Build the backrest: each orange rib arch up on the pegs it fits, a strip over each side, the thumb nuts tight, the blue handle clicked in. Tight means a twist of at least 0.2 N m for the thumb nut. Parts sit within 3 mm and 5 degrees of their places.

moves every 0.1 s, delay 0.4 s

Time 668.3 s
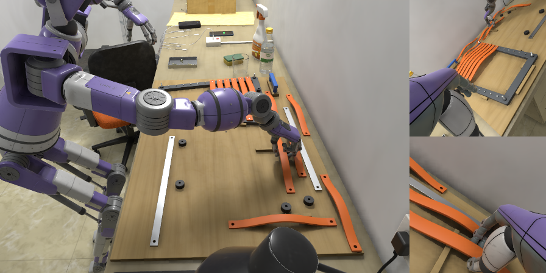C538 R562667442500600500600500497021t515528625i524564626m507564626r490540566e468609416 L429624584500600500410500543096t515512623i521394624m504394625r487393622e334575596

hold
Rr500498499
Rr500498500
hold
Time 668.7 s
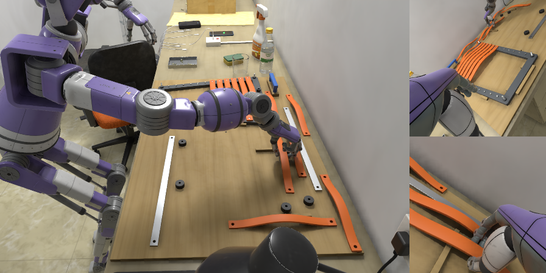C538 R562668442500600500600500497019t515530624i524564625m506564625r490540562e468609416 L429624584500600500410500543096t515512623i521394624m504394625r487393622e334575596

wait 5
R500496500
R500489500
R500473500
R498461502
R490460515500500499500
R479471528499500498500
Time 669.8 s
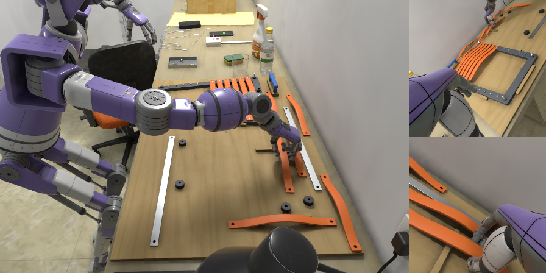C538 R562667442500600500600500497019t515530624i524564625m506564625r490537562e468609416 L429624584500600500410500543096t515512623i521394624m504394625r487393622e334575596

R470484540499499497500e496492487
R467494545500499497500
R465500547501499497500
R465501548500499497500
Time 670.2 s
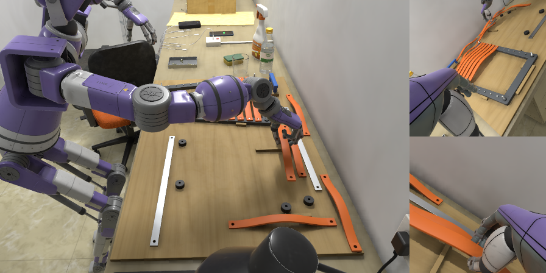C538 R560654444501600500600499497019t515530624i524564625m506564625r490537562e467604413 L429624584500600500410500543096t515512623i521394624m504394625r487393622e334575596

R465500548500499497500
R464500549500499497500e505501514
R464501548500499497500
R465500547500499496500
